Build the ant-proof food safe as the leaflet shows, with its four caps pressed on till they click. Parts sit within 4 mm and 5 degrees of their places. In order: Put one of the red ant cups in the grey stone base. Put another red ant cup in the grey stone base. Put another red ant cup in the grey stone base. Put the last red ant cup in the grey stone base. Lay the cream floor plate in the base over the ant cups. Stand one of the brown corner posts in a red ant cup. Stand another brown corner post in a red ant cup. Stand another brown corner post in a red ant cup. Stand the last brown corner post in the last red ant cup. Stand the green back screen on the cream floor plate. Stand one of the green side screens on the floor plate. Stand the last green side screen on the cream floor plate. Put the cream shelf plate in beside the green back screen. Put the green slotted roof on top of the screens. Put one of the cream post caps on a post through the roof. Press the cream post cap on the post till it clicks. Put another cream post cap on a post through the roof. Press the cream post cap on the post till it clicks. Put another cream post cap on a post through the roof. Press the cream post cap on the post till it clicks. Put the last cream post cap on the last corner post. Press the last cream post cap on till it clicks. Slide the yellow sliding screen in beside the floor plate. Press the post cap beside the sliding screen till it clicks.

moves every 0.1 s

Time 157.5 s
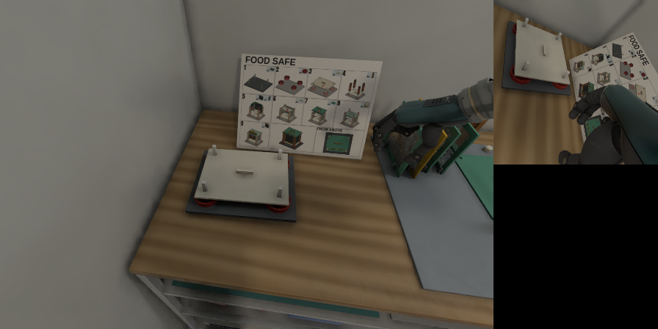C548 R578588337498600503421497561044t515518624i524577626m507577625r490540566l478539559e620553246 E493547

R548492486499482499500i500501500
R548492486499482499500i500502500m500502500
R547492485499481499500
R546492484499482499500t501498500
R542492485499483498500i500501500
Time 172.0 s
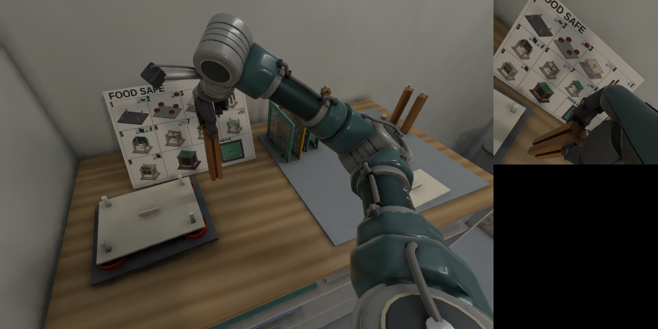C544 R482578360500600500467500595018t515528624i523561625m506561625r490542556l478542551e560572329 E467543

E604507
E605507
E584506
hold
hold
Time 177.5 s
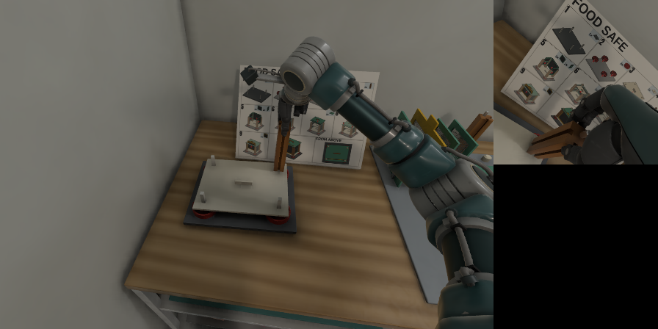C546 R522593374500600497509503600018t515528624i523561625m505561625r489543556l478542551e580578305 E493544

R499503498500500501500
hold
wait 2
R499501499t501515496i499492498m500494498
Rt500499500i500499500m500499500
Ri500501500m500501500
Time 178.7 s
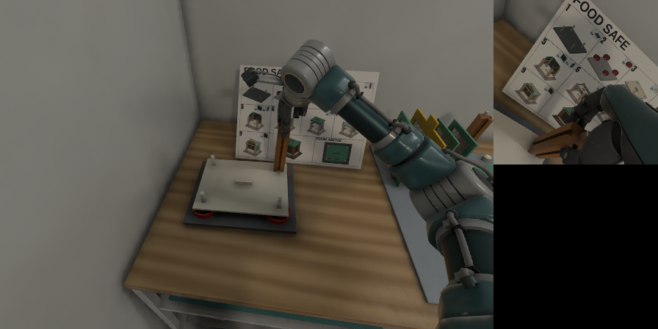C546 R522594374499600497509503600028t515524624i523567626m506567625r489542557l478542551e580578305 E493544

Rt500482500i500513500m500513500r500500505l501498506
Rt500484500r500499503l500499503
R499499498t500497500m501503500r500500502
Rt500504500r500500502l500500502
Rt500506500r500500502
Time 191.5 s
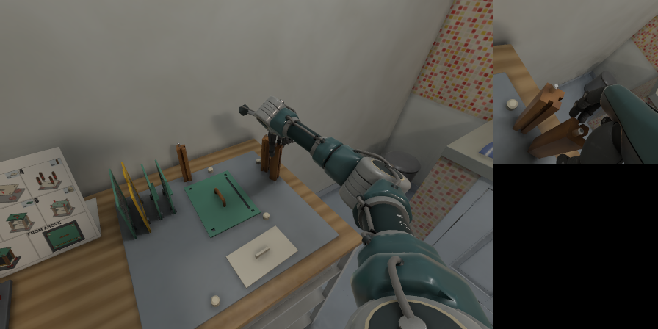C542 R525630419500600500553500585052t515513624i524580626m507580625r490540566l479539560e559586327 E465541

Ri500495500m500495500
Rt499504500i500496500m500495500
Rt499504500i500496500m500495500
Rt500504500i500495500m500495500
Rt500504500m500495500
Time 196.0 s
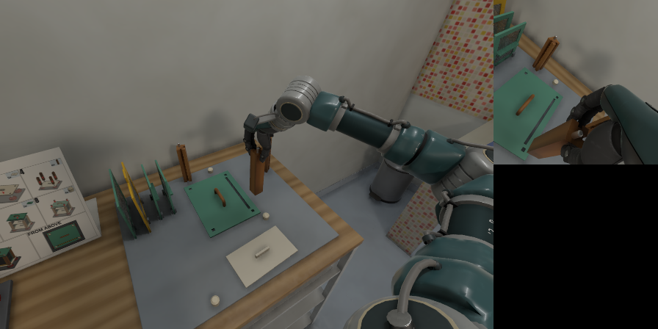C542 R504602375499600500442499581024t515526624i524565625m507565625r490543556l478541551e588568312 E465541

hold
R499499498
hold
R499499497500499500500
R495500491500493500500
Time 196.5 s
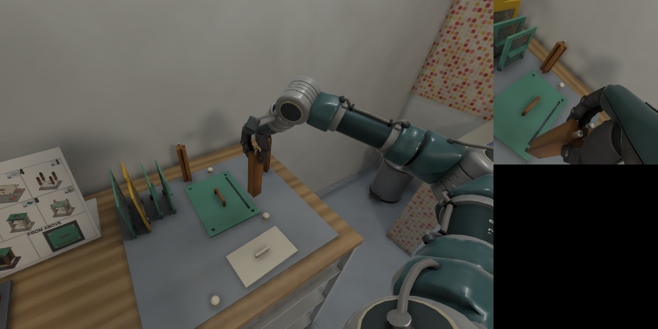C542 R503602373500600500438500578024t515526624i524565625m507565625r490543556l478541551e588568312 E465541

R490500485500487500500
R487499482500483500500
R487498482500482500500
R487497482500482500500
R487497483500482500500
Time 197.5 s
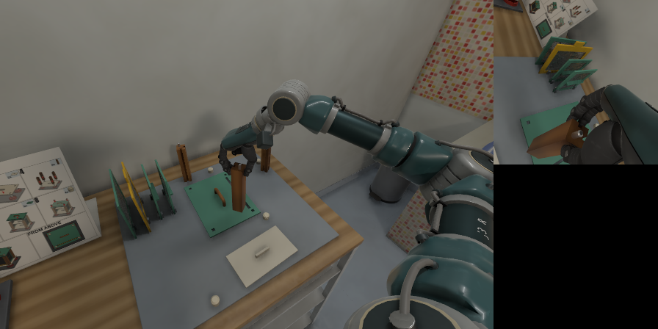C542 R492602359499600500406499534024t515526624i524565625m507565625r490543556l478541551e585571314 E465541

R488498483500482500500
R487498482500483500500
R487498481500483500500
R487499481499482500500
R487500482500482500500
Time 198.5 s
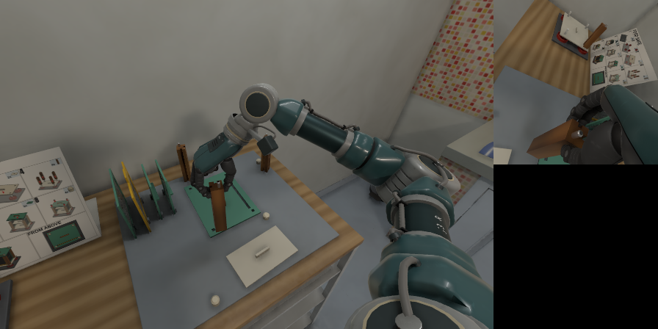C542 R479602342499600500404499471024t515526624i524565625m507565625r490543556l478541551e572579322 E465541

R492498491500492500500
R495498493500494499500
R497498495500496499500
hold
hold
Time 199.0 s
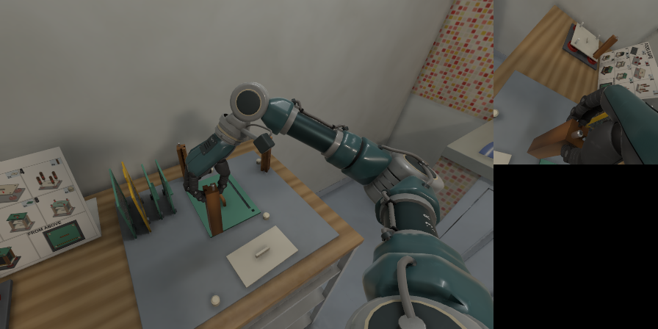C542 R477601339500600500408500462024t515526624i524565625m507565625r490543556l478541551e569581324 E465541

hold
B500502501
B502509502
B503518504
B505529507
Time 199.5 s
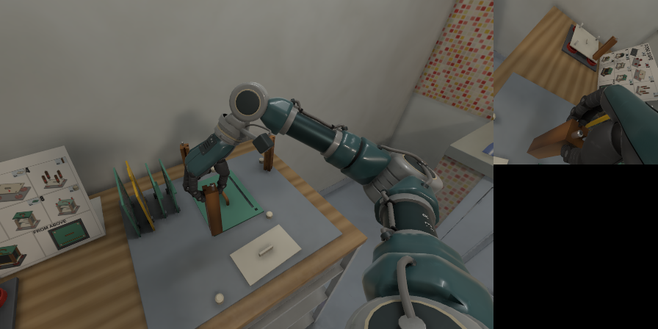C542 R476601339500600500407500462024t515526624i524565625m507565625r490543556l478541551e567581324 E465541

B506538510
R498499497 B508547512
B509554513
B510560514
B511565516
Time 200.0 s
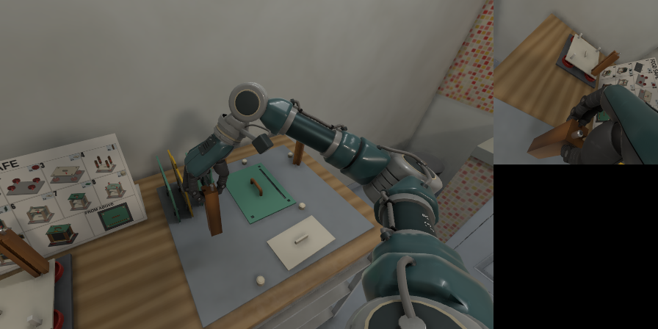C542 R476601339500600500407500462024t515526624i524565625m507565625r490543556l478541551e568581324 E465541

B512569517
B512572518
B512573518
B511572518
B511570517
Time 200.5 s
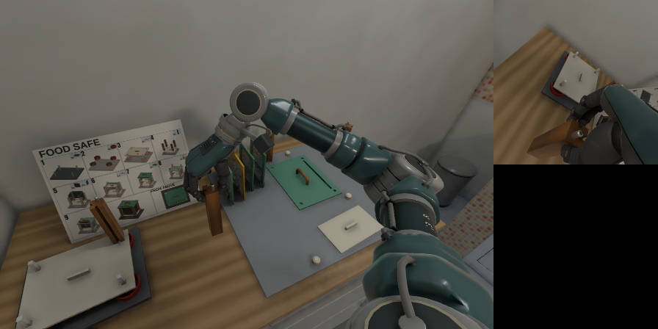C542 R477601339500600500407500462024t515526624i524565625m507565625r490543556l478541551e573581325 E465541

B511567516
B511563515
B510557514
B508550512
B507541510
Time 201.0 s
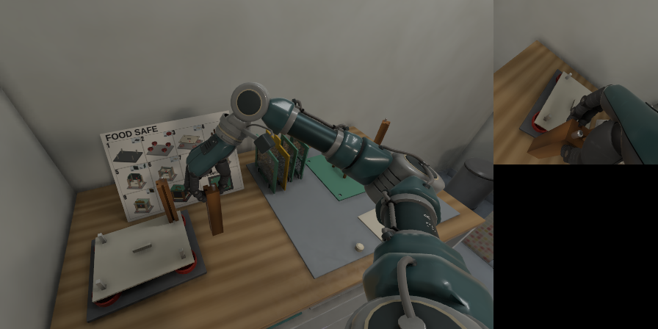C542 R477601339500600500407500462024t515526624i524565625m507565625r490543556l478541551e572581325 E465541

B506533508
B504524506
B502514504
hold
hold
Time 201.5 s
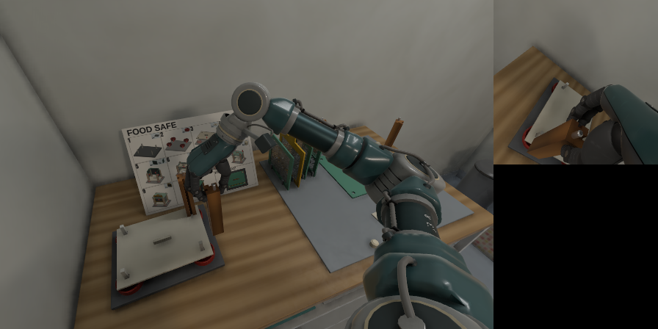C542 R477601339500600500407500462024t515526624i524565625m507565625r490543556l478541551e570581324 E465541

hold
hold
hold
hold
hold
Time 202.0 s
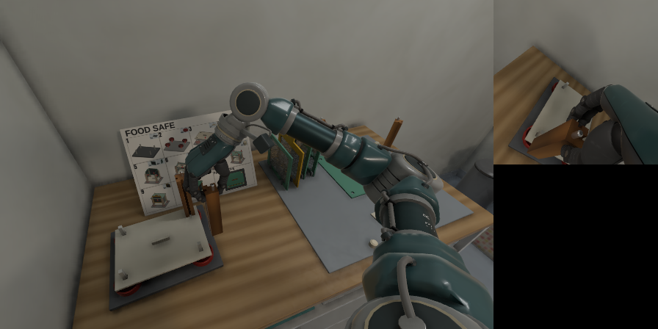C542 R476601339500600500407500462024t515526624i524565625m507565625r490543556l478541551e569581324 E465541

hold
E501500
E515504
E542513
E573523
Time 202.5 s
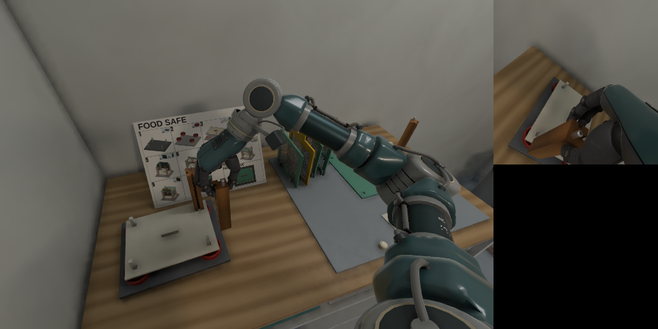C543 R486601341500600500405500470024t515526624i524565625m507565625r490543556l478541551e576580318 E469542

E594529
E595529
E572522
hold
hold
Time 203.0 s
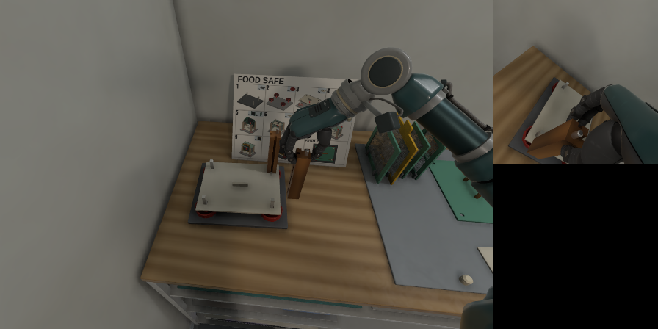C550 R529598338500600500400500508024t515526624i524565625m507565625r490543556l478541551e604578283 E491549

hold
hold
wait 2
R498499499
R492499500
R486500501
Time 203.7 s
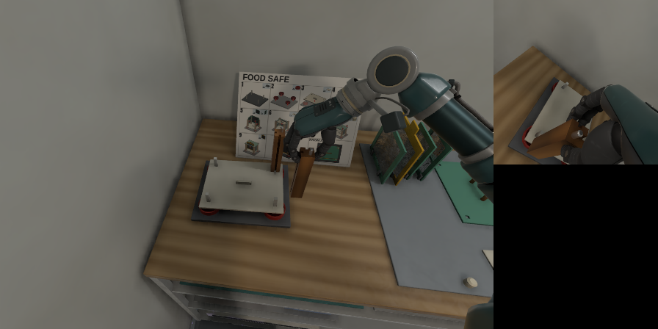C550 R530598337500600500400500509024t515526624i524565625m507565625r490543556l478541551e604578282 E492549

R479501502
R476502503
R477502502500501499500
R481502501
R487503500
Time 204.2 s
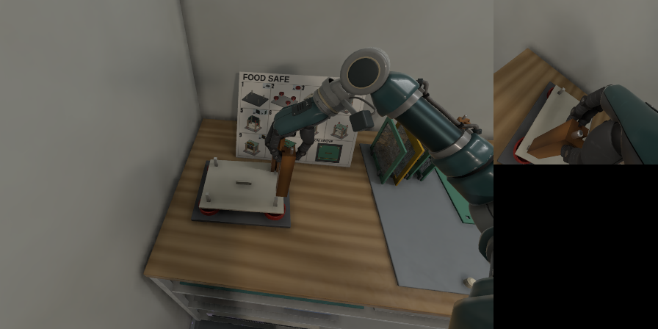C550 R520599339501600500400501510024t515526624i524565625m507565625r490543556l478541551e598581289 E492549

R492504499
R496505499
R497506499
R498508499
R499508499
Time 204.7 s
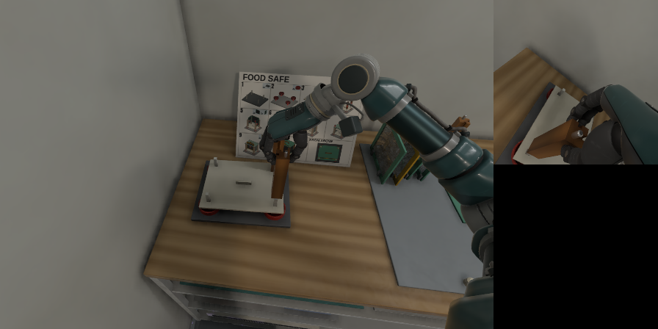C550 R517602339501600500400501510024t515526624i524565625m507565625r490543556l478541551e597582290 E492549

R500508499
R500507499
hold
R499501499
hold
hold
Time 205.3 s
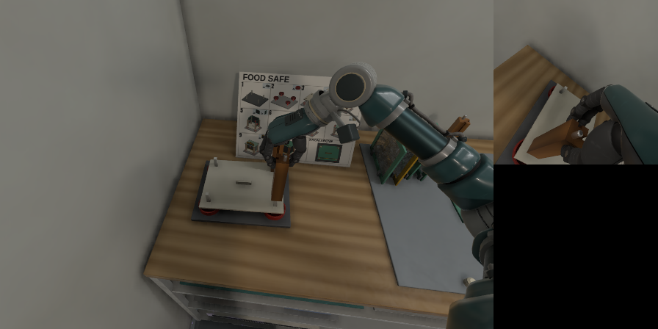C550 R517606339501600500400501510024t515526624i524565625m507565625r490543556l478541551e598583289 E492549

R499500498
R499501498
R499502499
R499503499
R498503499
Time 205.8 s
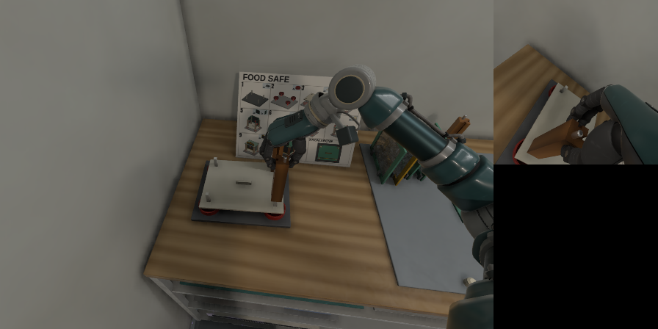C550 R517607339501600500400501510024t515526624i524565625m507565625r490543556l478541551e598584288 E492549

R498503499501500500500
R499503498
R500503498
R499502498
hold
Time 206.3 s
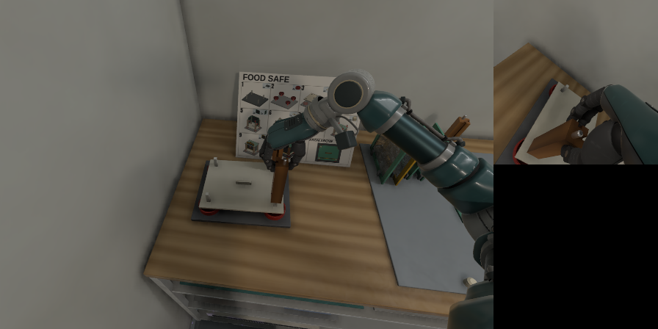C550 R517609339501600501400501510024t515526624i524565625m507565625r490543556l478541551e598584288 E492549

hold
R499499499
hold
R499500499
R499502499
R499504499499500500500
R500505500
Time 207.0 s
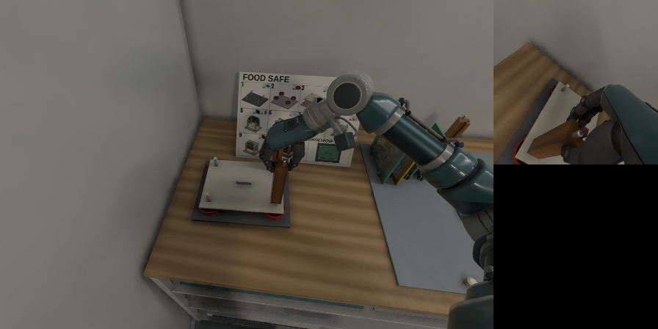C550 R517609339501600500400501510024t515526624i524565625m507565625r490543556l478541551e598585288 E492549

R500506500
R500507499t504530489i498486496
R499508498
R499508498
R499507498
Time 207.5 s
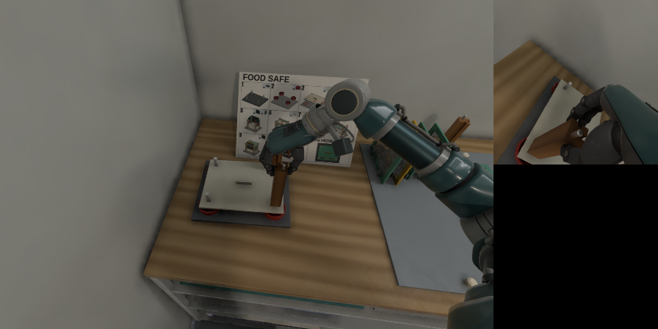C550 R517613340501600500400501510024t516526624i524565625m507565625r490543556l478541551e598586287 E492549

R499506499
R499507499
R499507499
hold
hold
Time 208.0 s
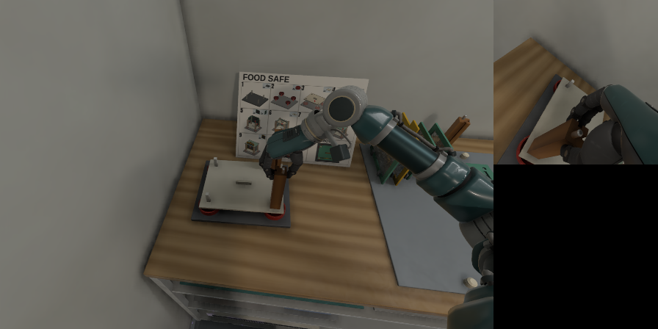C550 R517617340501600500400501510024t516526624i524565625m507565625r490543556l478541551e598587286 E492549

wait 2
R499500498t502523493i499489497m499488496
Rt500508498i500496499m500496499
Rt500499500i500501500m500501500
Rt500499500
Rt500499500i500502500m500502500
R499500499t500498500i500502500m500502500
Rt500495500i500506500m500506500r500499502l500499501
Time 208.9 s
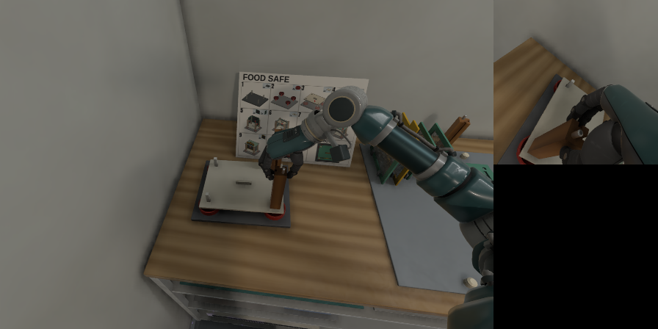C550 R517617340501600500400501510030t515523624i524568626m507568625r490543556l478541551e598587286 E492549

Rt500491500i500511500m500511500r500497503
Rt500491500i500511500m500511500r500498506l501498505
Rr500499504l501499504
Rt500498500r500500503
Rr500500502l500501503
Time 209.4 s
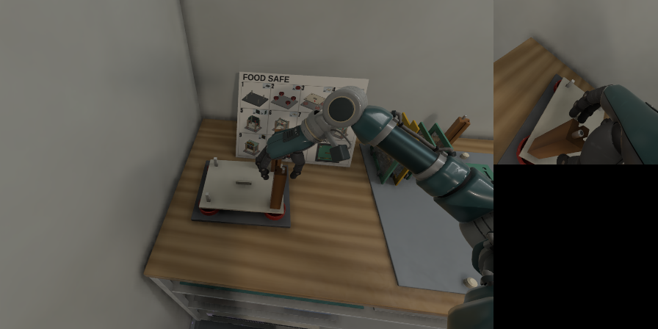C550 R517617340501600500400501510052t515513624i524580626m507580625r490540562l479540555e598587286 E492549

Rr500500502
Rr500500502l500500502
Rr500500502l500500501
Rr500500502
Rr500500502l501499502
R499498499
R499493499l500499501
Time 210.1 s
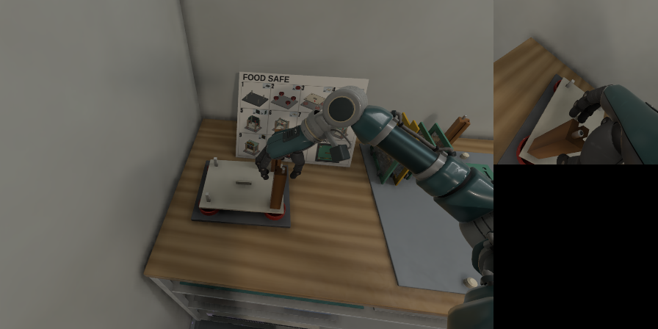C550 R517617340501600500400501510052t515513624i524580626m507580625r490540566l479539560e598587286 E492549

R499485499
R499475498
R500467497
R503461499
R509462502500502500500
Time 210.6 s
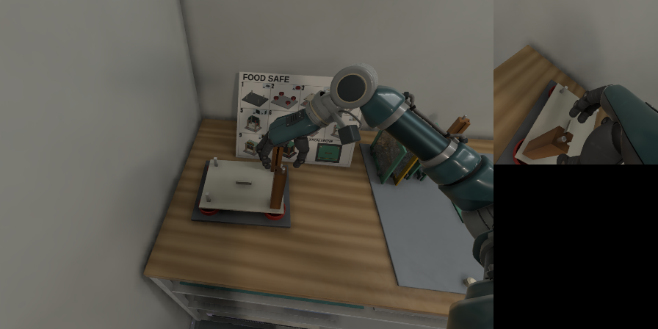C550 R518604339501600500400501510052t515513624i524580626m507580625r490540566l478539560e598583289 E492549

R523474506500507500500
R537489509500513500500e521485480
R546498513500516500500
R547500515500517500500
R546502516500517500500
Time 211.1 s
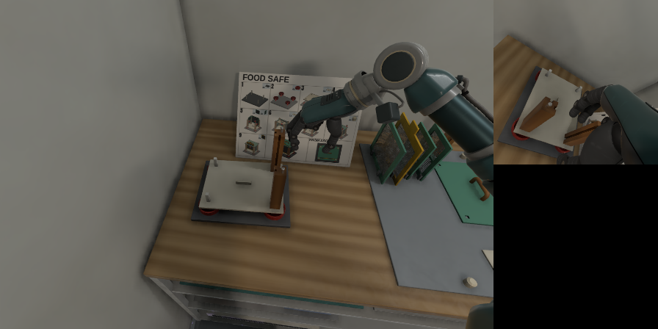C550 R536597345500600500405500530052t515513624i524580626m507580625r490540566l478539560e606576280 E492549

R545503516500517499500
R547502515500516499500
R548501514501516500500
R548500514501517500500
R548500514501517499500
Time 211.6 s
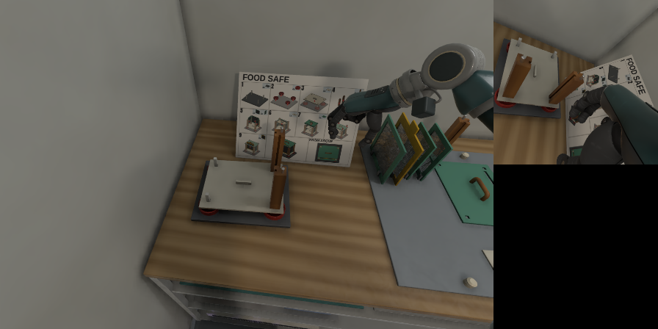C550 R561598353500600500418500557052t515513624i524580626m507580625r490540566l478539560e613571270 E492549

R547500514500517499500
R546500513500516500500
R546499513501516500500
R545500512501516499500
R540499511500514499500
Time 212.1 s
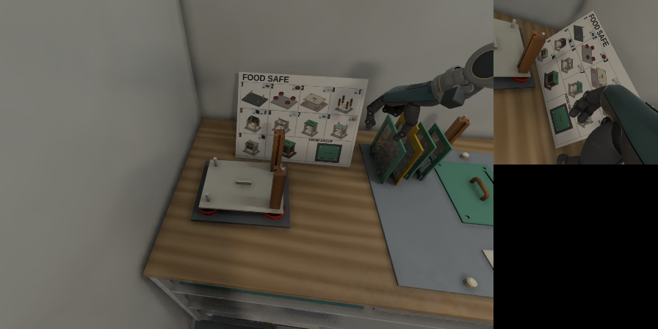C550 R583599360500600500435500576052t515513624i524580626m507580625r490540566l478539560e615568265 E492549

R534500510500512500500
R527500509500510500500
R522500507501508499500
R515500504501506499500
R509500502500504499500
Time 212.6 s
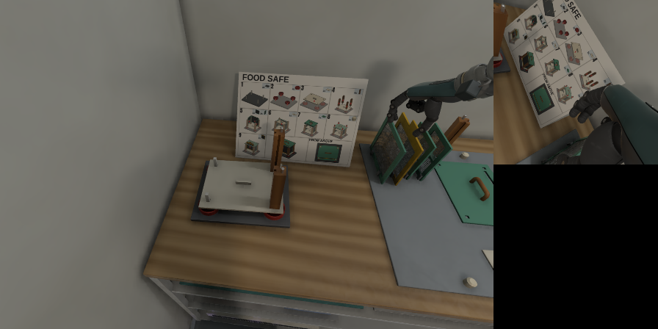C550 R599599365500600500451500587052t515513624i524580626m507580625r490540566l478539560e615568265 E492549

R504500500500502500500
hold
hold
hold
B500499500
B499496500
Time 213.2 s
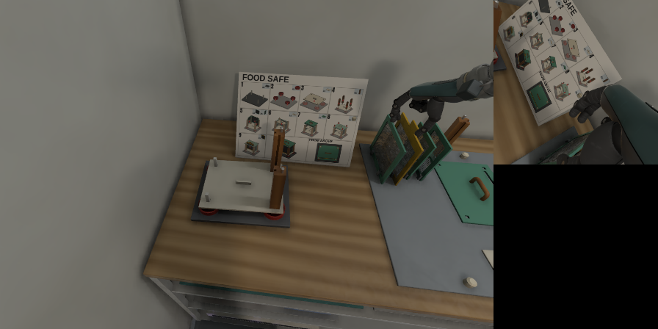C550 R600599366500600500453500588052t515513624i524580626m507580625r490540566l478539560e615568266 E492549

B498493500
B497489500
B496485500
B495480500
B493477500
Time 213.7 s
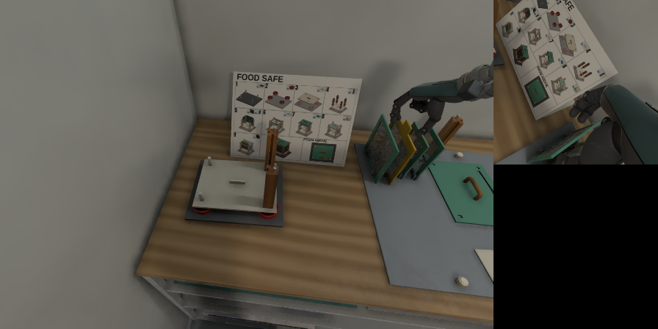C550 R600599366500600500453500588052t515513624i524580626m507580625r490540566l478539560e615568265 E492549

B492474500
B492471500
B491467500
B490464500
B489461501
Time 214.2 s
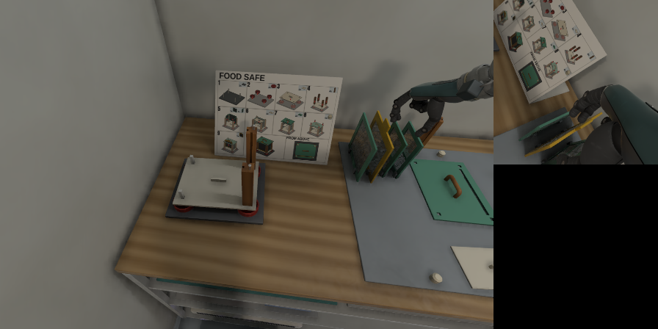C550 R600599366500600500453500588052t515513624i524580626m507580625r490540566l478539560e617568265 E492549

B489459501
B488457500
B488455500
B487453500
B487451501
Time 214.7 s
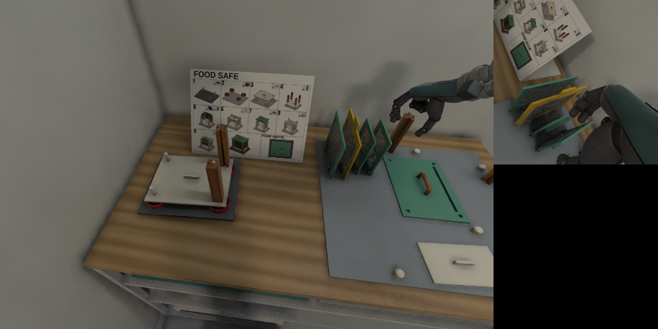C550 R600599366500600500453500588052t515513624i524580626m507580625r490540566l478539560e615568266 E492549

B486450500
B486449500
B485449500
B486449501
B486449501
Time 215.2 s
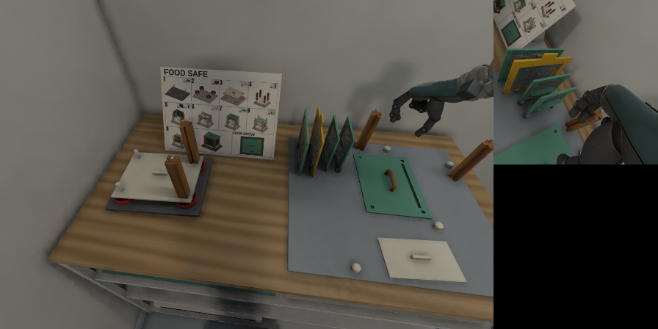C550 R600599366500600500453500588052t515513624i524580626m507580625r490540566l478539560e615568266 E492549

B486449500
B486449500
B486450500
B486451500
B487453500
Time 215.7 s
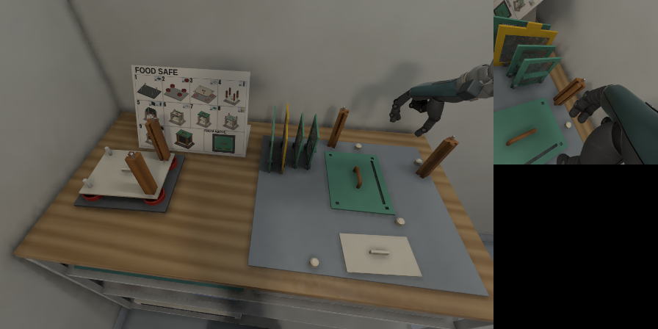C550 R600599366500600500453500588052t515513624i524580626m507580625r490540566l478539560e615568266 E492549

B488455500
B488457501
B488459501
B489462500
B491465500
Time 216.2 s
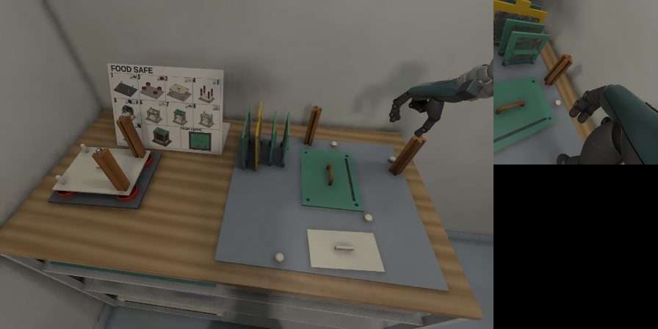C550 R600599366500600500453500588052t515513624i524580626m507580625r490540566l478539560e615568266 E492549

B491468500
B492470501
B493474500
B494478500
B495482500
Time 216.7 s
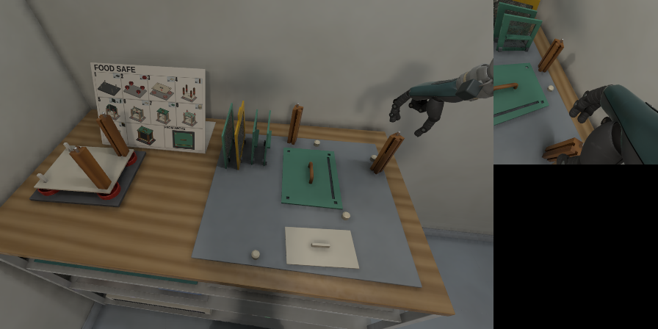C550 R600599366500600500453500588052t515513624i524580626m507580625r490540566l478539560e614568266 E492549

B496485500
B497489500
B498493500
hold
hold
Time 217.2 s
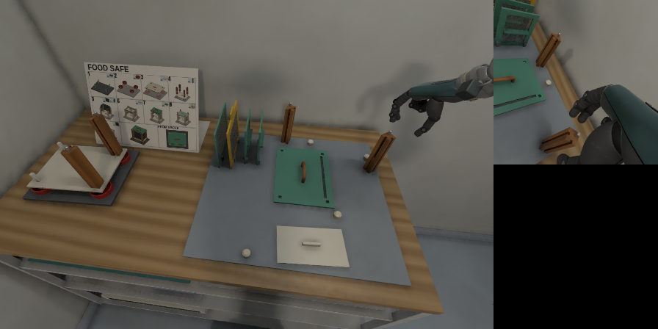C550 R600599366500600500453500588052t515513624i524580626m507580625r490540566l478539560e614568266 E492549

hold
E494498
E471491
E441482
E414474
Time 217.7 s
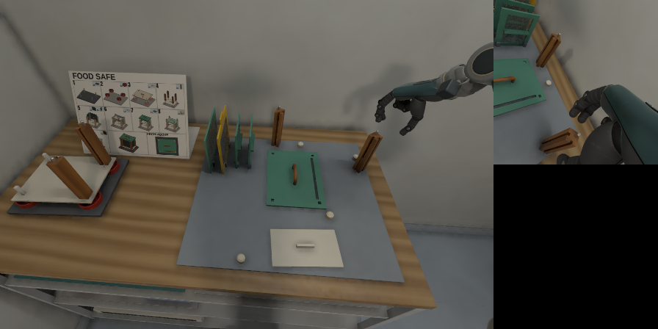C548 R588600374500600500445500584052t515513624i524580626m507580625r490540566l478539560e611568275 E487547

E406471
E421476
hold
hold
hold
